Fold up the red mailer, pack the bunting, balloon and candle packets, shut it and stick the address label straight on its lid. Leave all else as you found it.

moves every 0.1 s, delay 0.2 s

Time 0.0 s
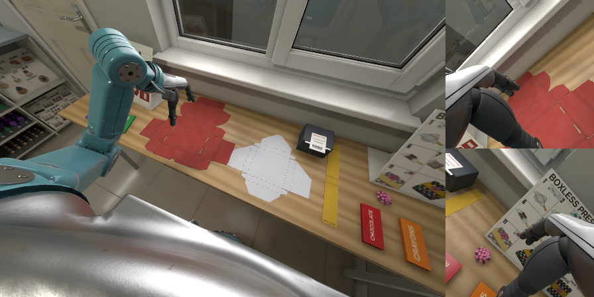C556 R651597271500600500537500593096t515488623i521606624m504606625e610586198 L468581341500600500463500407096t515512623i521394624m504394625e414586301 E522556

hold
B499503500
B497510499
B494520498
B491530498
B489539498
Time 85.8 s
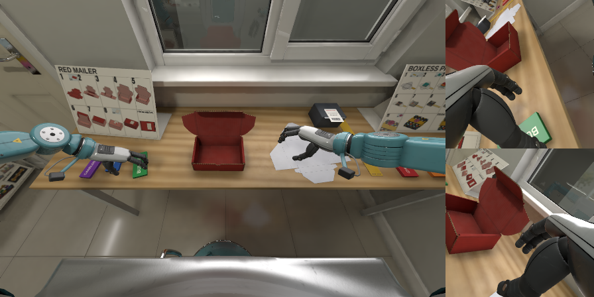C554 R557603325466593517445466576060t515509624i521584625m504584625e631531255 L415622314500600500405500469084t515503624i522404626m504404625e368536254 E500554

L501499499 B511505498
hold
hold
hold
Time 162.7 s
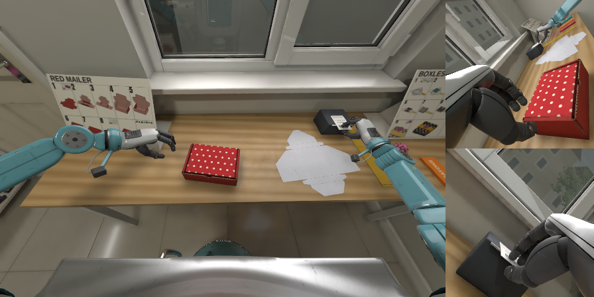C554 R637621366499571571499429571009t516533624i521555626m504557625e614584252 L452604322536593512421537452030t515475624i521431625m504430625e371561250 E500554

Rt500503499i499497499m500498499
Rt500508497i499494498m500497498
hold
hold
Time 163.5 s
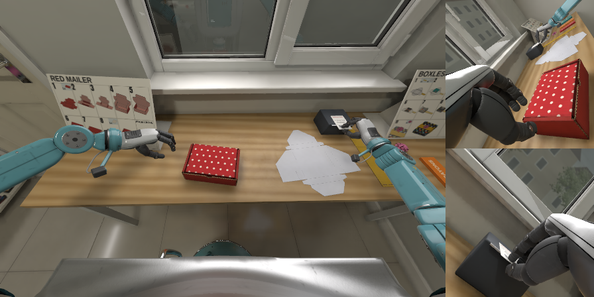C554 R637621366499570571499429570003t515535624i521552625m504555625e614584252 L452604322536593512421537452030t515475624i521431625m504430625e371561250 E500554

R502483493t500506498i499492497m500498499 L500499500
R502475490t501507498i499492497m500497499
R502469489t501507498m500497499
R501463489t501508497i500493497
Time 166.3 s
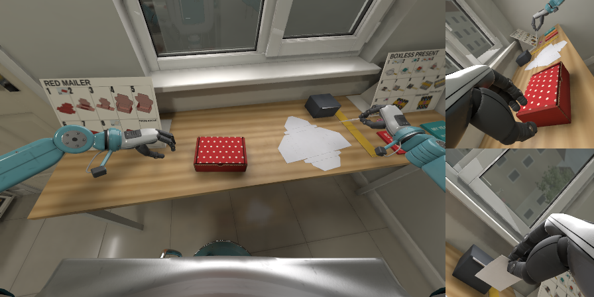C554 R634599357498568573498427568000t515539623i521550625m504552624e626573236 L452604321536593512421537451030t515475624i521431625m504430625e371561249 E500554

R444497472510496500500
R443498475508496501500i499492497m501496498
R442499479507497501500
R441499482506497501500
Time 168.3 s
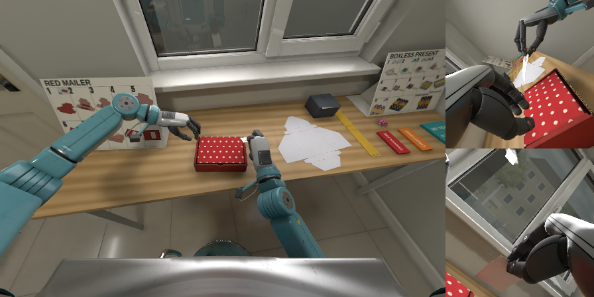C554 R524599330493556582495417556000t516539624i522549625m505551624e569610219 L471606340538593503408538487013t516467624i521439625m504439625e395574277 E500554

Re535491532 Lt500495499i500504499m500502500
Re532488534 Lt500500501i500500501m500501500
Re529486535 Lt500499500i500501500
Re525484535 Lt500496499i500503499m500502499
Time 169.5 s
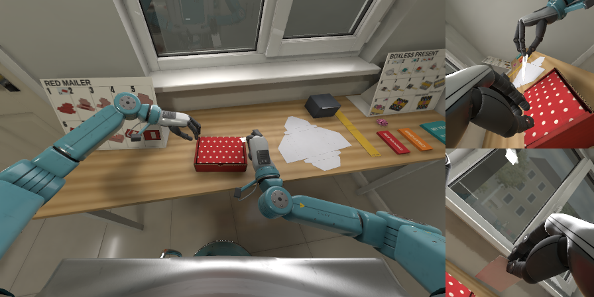C554 R521600331493558582495418557000t516539624i522549625m505551624e597595259 L472607342537593502408537490009t515465624i521442626m504441626e398574280 E500554

R459503507490504500500e451502518 Lt500493498i499505499m500503499
R483501502 Lt501489496i499508497m500504498
R498500500499500500500 Lt501492497m500503499
Lt500506502i500497501m500498501
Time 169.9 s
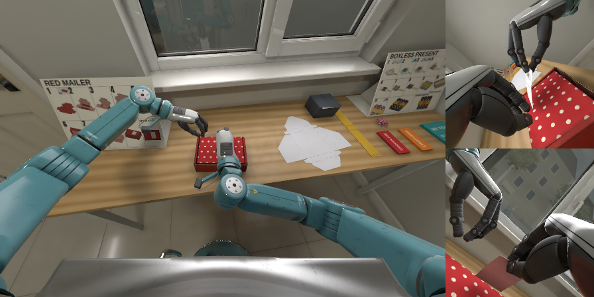C554 R499603334500570571500429570000t516539624i522549625m505551624e570600269 L478609346538593499407538500001t515460623i521446625m504443625e407574286 E500554

Lt500503501i501500500m500498501
Lt501498499i500503499m500499500
R501500501 Lt501494498i500505498m500502499
R501500502 L500499500i500503499
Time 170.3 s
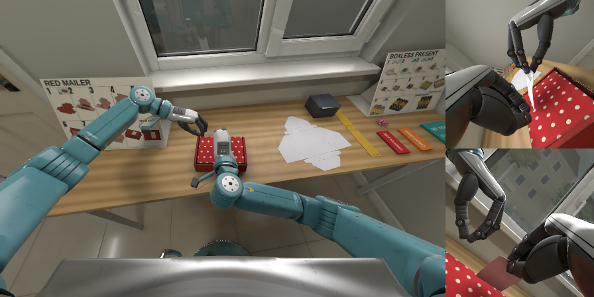C554 R498603334500571571500429571000t516539624i522549625m505551624e569600269 L477609346537593500407537500000t515460623i521446625m504444625e407574286 E500554

Li500503499
hold
hold
R500502500500500502500 Lt500497499i499502499
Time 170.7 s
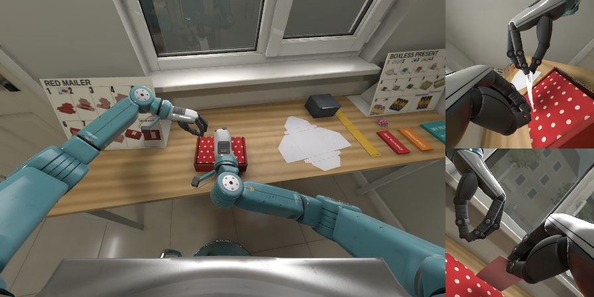C554 R498603335500571571500429571000t516539624i522549625m505551624e569600269 L477609346537593500407537500000t516458622i521447624m504445624e407574286 E500554

R500503500500501504500 Lt500498499
R499504500500502505500 Lt500498500m500500501
R499505499500501504500
R499508499500501503500
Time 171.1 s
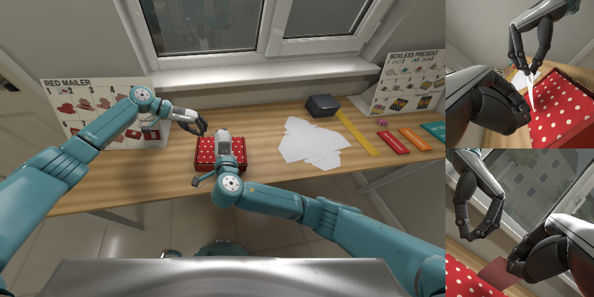C554 R498603335498571571503429571000t516539624i522549625m505551624e570601268 L477609346537593500407537500000t515458622i521447624m504445624e406574286 E500554

R500512498 Lt500505502i501497502m500498501
R500516495502500500500
R500520491504499499500
R500522488505500500500e504504491 Li500499500
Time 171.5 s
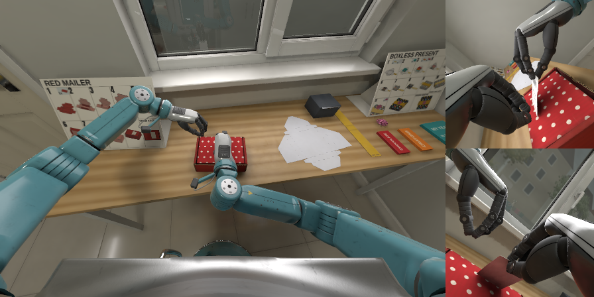C554 R498607334496570571507429570000t516539624i522549625m505551624e569602266 L477609346537593500407537500000t515460624i521446625m504444625e407574286 E500554

R500520488504500500500
R501518490503500500500
R501515492503500500500
R501509495
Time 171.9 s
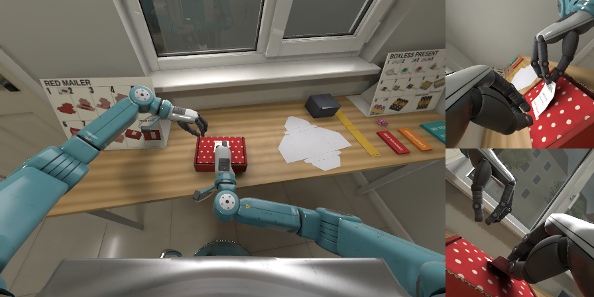C554 R498616330496566575506425566000t516538624i522549625m505550624e570604262 L477609346537593500407537500004t515463625i521444626m504443625e407574286 E500554

hold
hold
hold
L523510499
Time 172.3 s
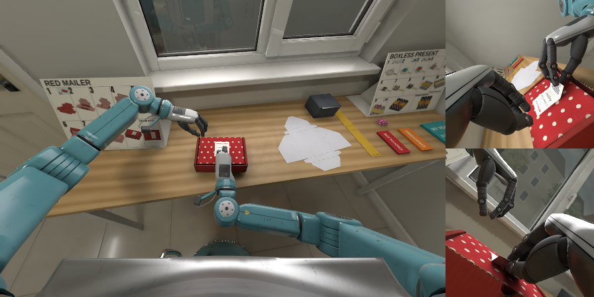C554 R498619328496564577506424564000t516538624i522549625m505550624e571605260 L477609346537593500407537500004t515463625i521444626m504443625e407574286 E500554

L544520498501501500500
L546522496
L533520496
L520519497
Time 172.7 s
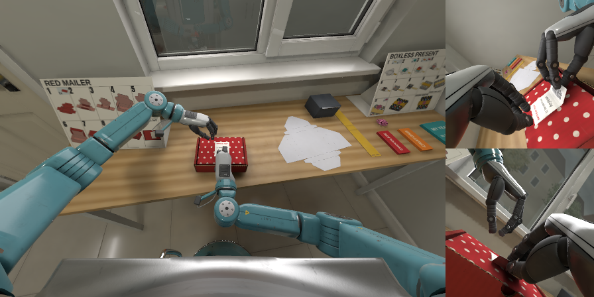C554 R498619328496564577506424564000t516538624i522549625m505550624e571605260 L487613346537593500407537500004t515463625i521444626m504443625e412576288 E500554

L512518498
L506514499
L502511500t500501500
L500512500t500504501
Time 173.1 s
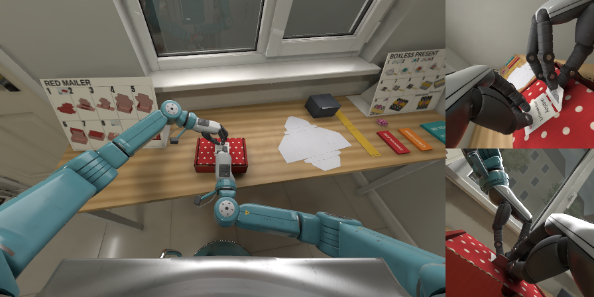C554 R498619328496564577506424564000t516538624i522549625m505550624e571605260 L497621345538593500407538501002t515460624i521444626m504443625e420580288 E500554

L501512499
L501511498t499509503
Lt498510503
Lt498512503
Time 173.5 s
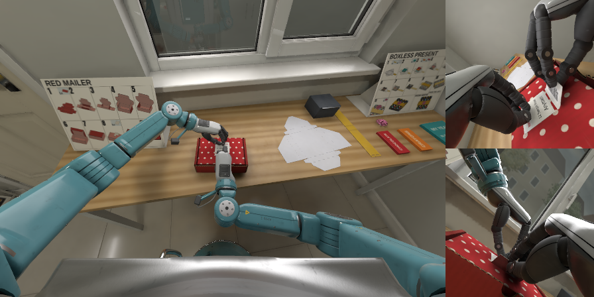C554 R498619328496564577506424564000t516538624i522549625m505550624e571605261 L497622345538593500407538501000t516456622i521444626m504443625e421580288 E500554

Lt498513504
Lt498514504
R500498502t501505499i499496499m500498500 Lt498515504
R500496504t499500500i500499500m500499500 Lt498516504
R501494505t500499500i500501500m500501500 Lt498517504
R501495505t500499499i501504500m500502499 Lt498518504
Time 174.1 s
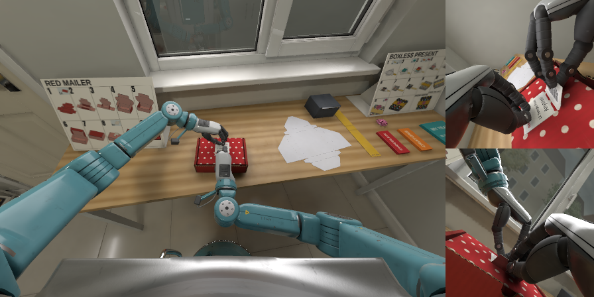C554 R498619328496564577506424564000t516538624i522549625m505550624e571605261 L497621345538593501407538501000t516457623i521444626m504443625e421580288 E500554

R501496502t500502500i500500499m500500499 Lt498519504
R500497497t500502499i500501500m500501500 Lt498520504
R499498493t500498499i500505500m500506501 Lt498521504
R499498489t500492498i500515501m500513501
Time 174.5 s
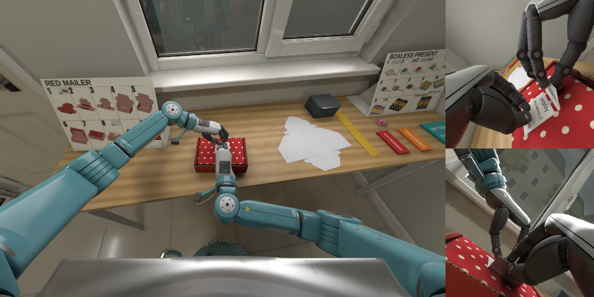C554 R498617330496564577506424564003t516534625i522551625m505552623e571604262 L497621345538592500408538501000t516458623i521444626m504443625e421580288 E500554

R499496483t500500498i500509500m500507501 Lt497522504
R499494478t500497498i500510500m500509501
R512490481497493500500t499502498m500504501e526496497 Lt491523504
R537486492491482499500t499496500i499509501m499509501e569478504 L497512501t489524504
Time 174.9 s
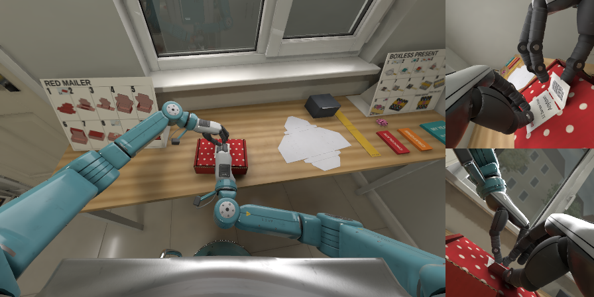C554 R498617326497564577506423564021t516525625i522561625m505561624e571605259 L498621345538592500408538501001t521459623i521444626m504443625e421580288 E500554

R557486505487474498500t500497501i499505501m499505501e597460497 Lt488525504
R563484506486470497500t500495501i499507500m500507500e601445484 Lt487525504
R561482504486468496500t500496501i500505500m500505500e592428482 Lt485526503
R559480504487468494500i500505500m500505500 Lt484526503
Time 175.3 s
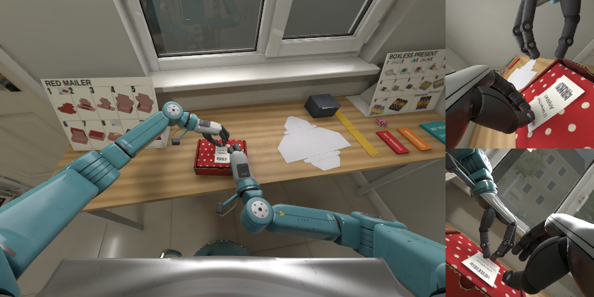C554 R511612322482572567490431571030t515523624i521568626m504568625e595597259 L498621345538592499408538501001t521459623i521444626m504443625e421580288 E500554

R548481506490475495500t500498500m500503500 Lt484526502
R527489505494487498500 Lt483527502
Lt483527501
Lt482527501
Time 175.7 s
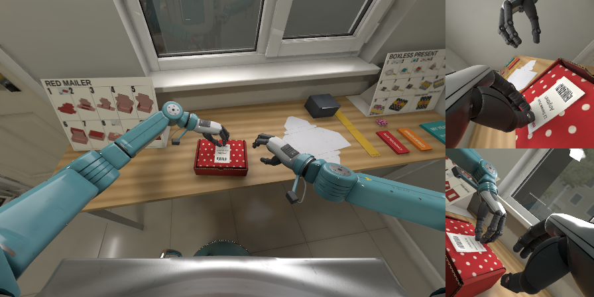C554 R532605322465583544456444571039t515520625i521573625m504573626e626565253 L498621344538592499408538501001t520460624i521444626m504443625e421580289 E500554

R500501503 Lt481527501
L497513503t481527501
R500501502 L499507498501500501500t481527501
L502501491501501501500e491500497
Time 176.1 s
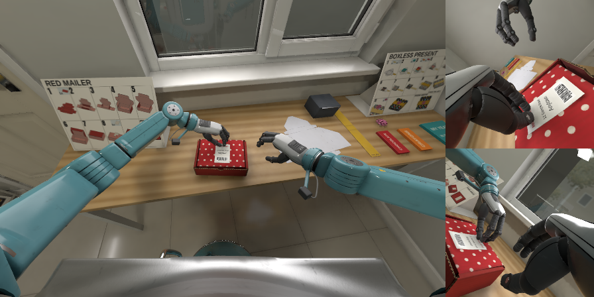C554 R536603322463585538451447569040t515520624i521574626m504574625e628561253 L498621344538592499408538501002t518460624i521444626m504443625e421580289 E500554

L503500481t489523501
L500502476500501500500t494517501
L497507479t500510501
L497513487t505503502
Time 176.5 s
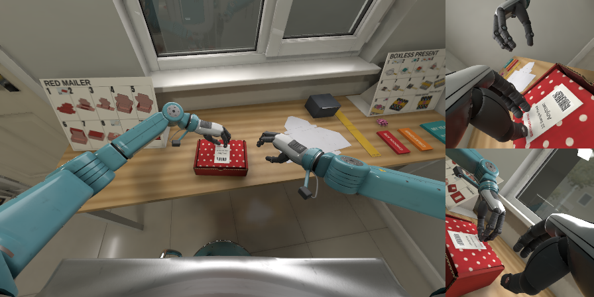C554 R536603322463585538451447569040t515520624i521574626m504574625e628561252 L499619340538593500407538502015t499473624i521444626m504443625e417580287 E500554

L498516493t511500503
L499518495t516498503
L500518496t520497504
L501517495t522496504
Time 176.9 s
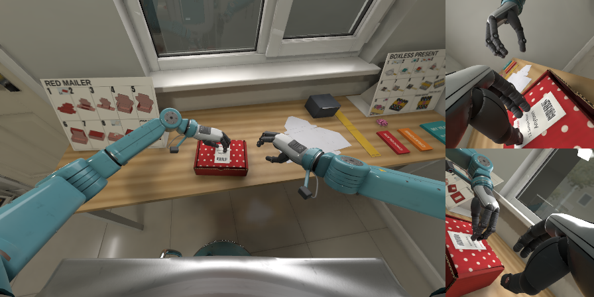C554 R536603322463585538451447569040t515520624i521574626m504574625e628561253 L499620336538593502408538503016t491475622i521444626m504443625e414582284 E500554

L503509493t524495503
L503501489t524497503
L502497484t519500502
L500497479t515501501
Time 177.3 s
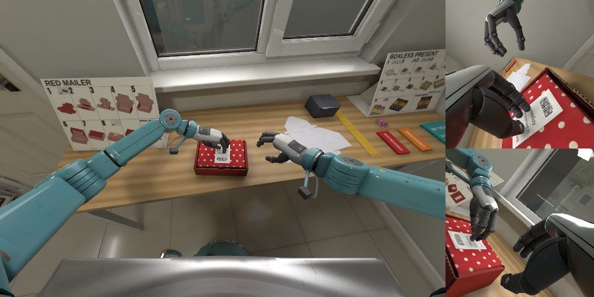C554 R536604322463585538451447570040t515520624i521574626m504574625e628561253 L498621335537593502407537503005t503463623i521444626m504443625e413582283 E500554

L499502482t503499500
L500507489t495499500
L500511496t491499499
L499513499
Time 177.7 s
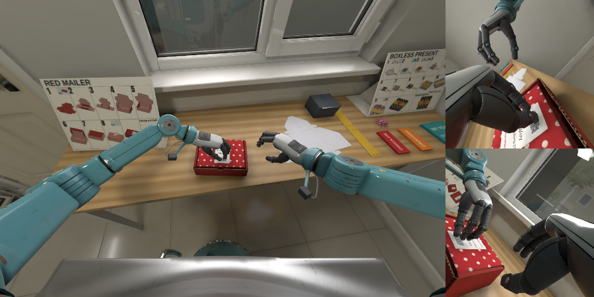C554 R536603322463585538451447569040t515520624i521574626m504574625e628561252 L499620327538593500407538502005t525464625i521444626m504443625e410584280 E500554

L500512501t493503500
Lt492507502
Lt491510503
Lt491511503
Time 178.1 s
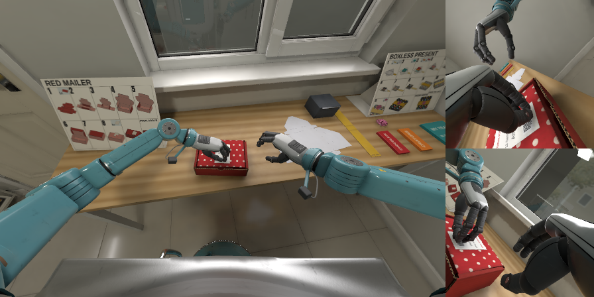C554 R536603322463585538451447569040t515520624i521574626m504574625e628561253 L499623327538592499408538502000t520456622i521443626m504443625e410585279 E500554

Lt490513503
Lt490514504
Lt489516504
L500503501t489517504
L501491502t489518503
L499480503t490519503e493489506
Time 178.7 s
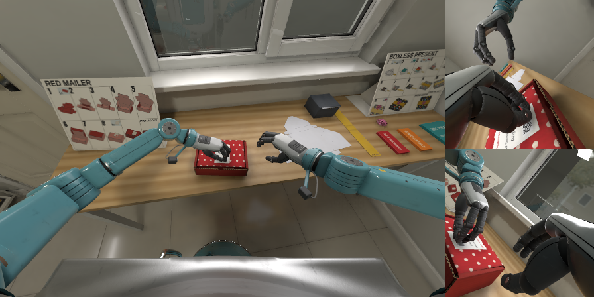C554 R536603322463585538451447569040t515520624i521574626m504574625e628561253 L499622326539592499408539502000t517457623i521443626m504443625e410585279 E500554

L497474501500498500500
L488473499500494500500t505499499i500496500m500496500
L473476497499487500500t508493499
L457478495497479500500
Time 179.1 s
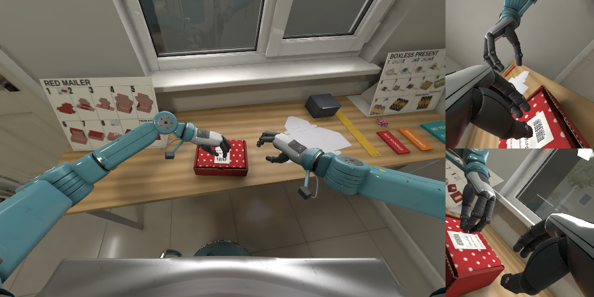C554 R536603322463585538451447569040t515520624i521574626m504574625e628561252 L498614326538593500407538500017t507475626i521444626m504443625e407581281 E500554

L444481493496472499500t504501499i500493500m500493500
L432483492496466498500t502501499i500496500m500496500
L420485490496460497500t501507499i500491500m500492500
L431487490497466498500t500510500i500489500m500490500
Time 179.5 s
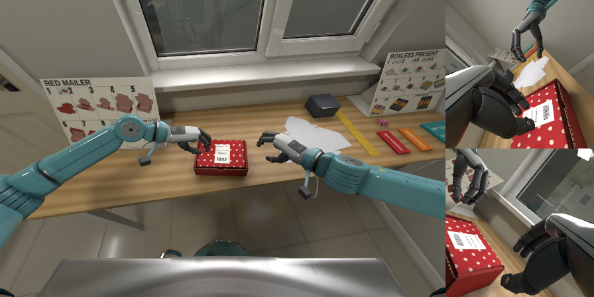C554 R536603322463585538451447569040t515520624i521574626m504574625e628561252 L478605324536593509413538468018t515470625i521437626m504437625e389575270 E500554

L465493494498482499500
L491499500t500506500
hold
hold
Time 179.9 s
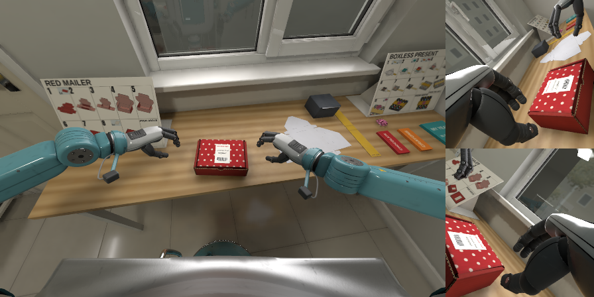C554 R536603322463585538451447569040t515520624i521574626m504574625e628561253 L456600322533592520433538436037t515479624i521426626m504427625e371561249 E500554

hold
hold
hold
hold
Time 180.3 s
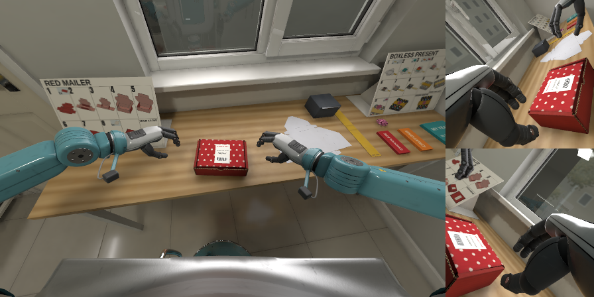C554 R536603322463585538451447569040t515520624i521574626m504574625e628561252 L456600322533592520433538436040t515480624i521425626m504426625e371561248 E500554

hold
hold
hold
hold
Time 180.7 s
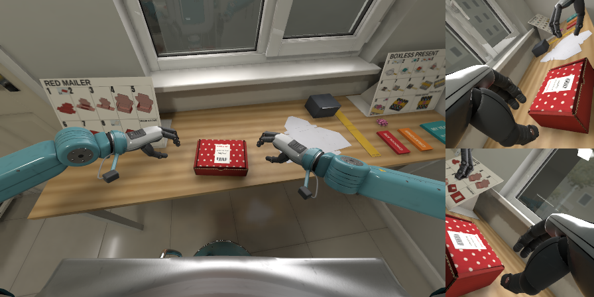C554 R536603322463585538451447569040t515520624i521574626m504574625e628561252 L456600322533592519433537436040t515480624i521425626m504426625e371561248 E500554

hold
hold
hold
hold
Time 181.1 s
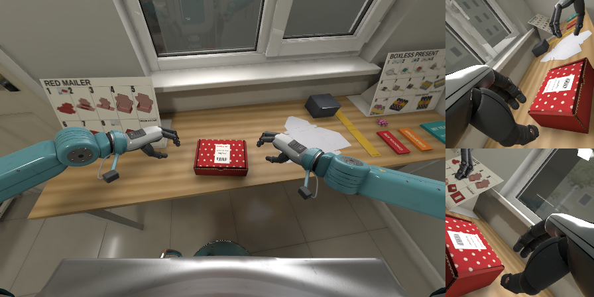C554 R536603322463585538451447569040t515520624i521574626m504574625e628561252 L456600322533592519433537436040t515480624i521425626m504426625e371561248 E500554

done
